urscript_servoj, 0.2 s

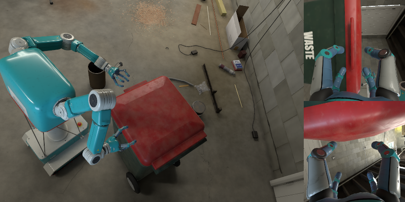R joints 164 62 80 134 87 104 -14, 201 -575 967, 95 -11 -27, 29 53 80, 105, tips 0 -59 123, 59 0 123, 0 59 123, -59 0 123. L joints 79 15 -70 81 -139 2 73, 487 -236 855, 20 -98 -4, 68 11 72, 67, tips 0 40 123, 40 0 123, 0 -40 123, -40 0 123. Torso joints 249. Camera -135 -841 2111, 45 26 -86, 71 -68 17
servoj([2.8648, 1.0816, 1.3897, 2.3412, 1.5161, 1.8120, -0.2370]) # right
rq_move(43) # right
set_thumb([0.000, -0.059, 0.123]) # right
set_index([0.059, 0.000, 0.123]) # right
set_middle([0.000, 0.059, 0.123]) # right
set_ring([-0.059, 0.000, 0.123]) # right
servoj([1.3817, 0.2537, -1.2212, 1.4148, -2.4213, 0.0423, 1.2686]) # left
rq_move(120) # left
set_thumb([0.000, 0.040, 0.123]) # left
set_index([0.040, 0.000, 0.123]) # left
set_middle([0.000, -0.040, 0.123]) # left
set_ring([-0.040, 0.000, 0.123]) # left
set_torso([0.249])

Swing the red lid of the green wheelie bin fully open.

servoj([2.8738, 1.0953, 1.3889, 2.3433, 1.5175, 1.8198, -0.2476]) # right
rq_move(42) # right
servoj([1.3906, 0.1889, -1.2150, 1.3531, -2.4186, 0.0457, 1.2509]) # left
rq_move(119) # left
